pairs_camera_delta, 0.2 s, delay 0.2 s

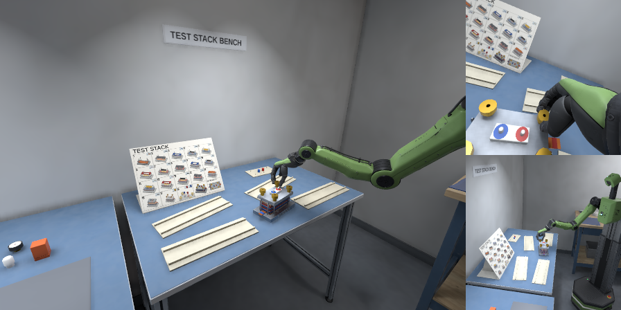R 208 130 1003, -22 95 22, -46 -30 84, 15, tips 5 31 123, 24 58 125, 7 65 126, -10 41 57. Base. Camera 559, 1 -95 -32

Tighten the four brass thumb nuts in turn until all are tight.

position x=+4 y=-1 z=+2 rotation rx=-2.3 ry=+4.1 rz=+6.1 grip=-15 thumb thumb_x=+22 thumb_y=+39 thumb_z=-19 index index_x=-4 index_y=-17 index_z=-9 middle middle_x=-2 middle_y=-22 middle_z=-11 ring ring_x=+0 ring_y=+1 ring_z=-1
